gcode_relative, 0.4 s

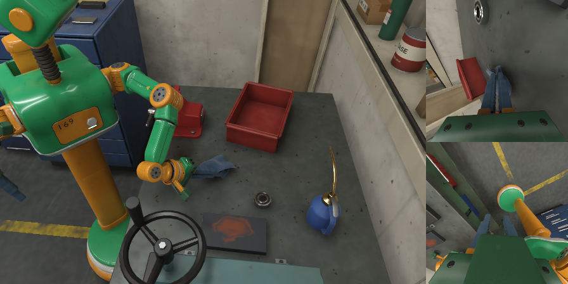R 261 -210 186, -2 14 -99, -98 -17 0, 30. L 426 259 40, 11 81 -57, -9 -57 -82, 4. Camera 876 -102 771, -54 44 -72, 64 77 0

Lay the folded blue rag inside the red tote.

T2 G91 G1 X-3.9 Y-30.4 Z-14.1 A-1.4 B0.2 C0.1 S0.0
